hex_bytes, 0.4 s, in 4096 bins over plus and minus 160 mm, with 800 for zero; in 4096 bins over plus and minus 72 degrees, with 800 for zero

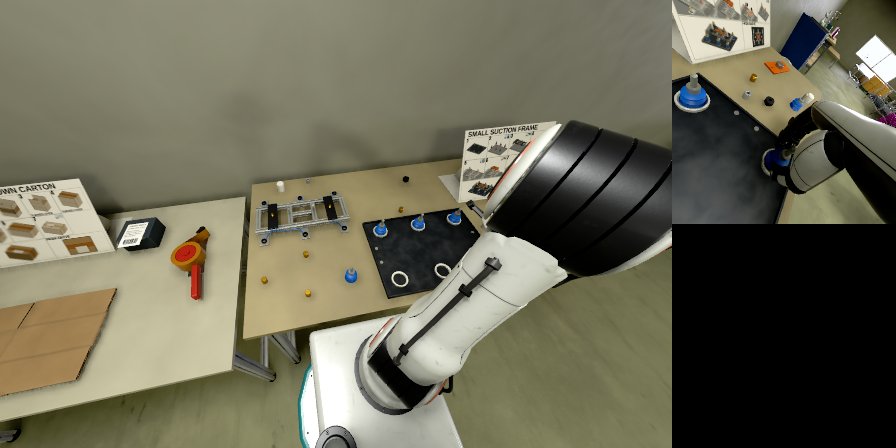R 531 671 401, 0 100 0, 96 0 29, 30, tips 22 40 176, 34 91 178, 9 92 178, -14 61 79, -31 59 72. Base. Camera 726, 0 78 63, 100 0 0

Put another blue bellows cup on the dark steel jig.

8057FD8AD800800800E3A800800800800800800800800800800800800800800800800800800
